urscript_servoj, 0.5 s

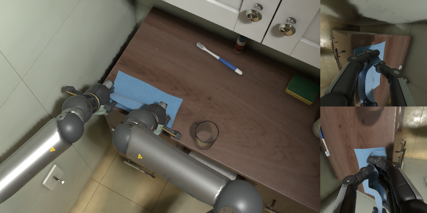R joints -16 143 33 116 -75 19 10, 515 -375 51, 34 -33 -88, -63 62 -47, 0, tips 0 -8 146, 23 -3 144, 0 8 149, -23 -3 145. L joints 129 -14 -111 62 -49 20 -42, 638 -248 59, 48 -39 -79, 55 -56 62, 0, tips 0 3 145, 23 4 145, 0 -10 151, -23 -31 146. Torso joints 427. Camera 127 -254 1142, 36 -11 -93, -29 -96 0
servoj([-0.2762, 2.4889, 0.5821, 2.0281, -1.3107, 0.3302, 0.1725]) # right
rq_move(255) # right
set_thumb([0.000, -0.008, 0.146]) # right
set_index([0.023, -0.003, 0.144]) # right
set_middle([0.000, 0.008, 0.149]) # right
set_ring([-0.023, -0.003, 0.145]) # right
servoj([2.2509, -0.2463, -1.9382, 1.0870, -0.8483, 0.3544, -0.7329]) # left
rq_move(255) # left
set_thumb([0.000, 0.003, 0.145]) # left
set_index([0.023, 0.004, 0.145]) # left
set_middle([0.000, -0.010, 0.151]) # left
set_ring([-0.023, -0.031, 0.146]) # left
set_torso([0.427])

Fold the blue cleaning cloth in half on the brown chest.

servoj([-0.2548, 2.5005, 0.6091, 2.0722, -1.3221, 0.3590, 0.2191]) # right
set_thumb([0.000, 0.003, 0.141]) # right
set_middle([0.000, -0.003, 0.145]) # right
servoj([2.2657, -0.2402, -1.9310, 1.1022, -0.8688, 0.3630, -0.7261]) # left
set_thumb([0.000, -0.005, 0.141]) # left
set_middle([0.000, 0.004, 0.144]) # left
